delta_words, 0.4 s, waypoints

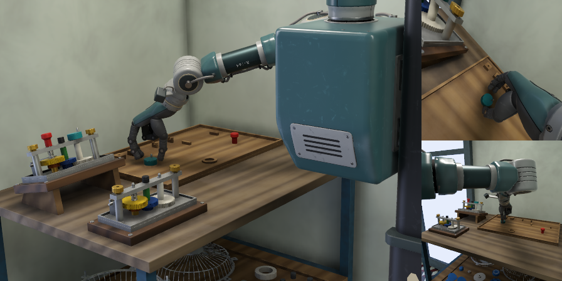R -161 485 1614, 0 100 0, -91 0 42, 43, tips 15 18 124, 24 76 126, 6 76 125, -10 40 67, -21 39 60. Camera 518, -1 27 96, 100 3 0

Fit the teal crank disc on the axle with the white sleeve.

R down 10 open 1t500500500i500500500r500500499l500500500
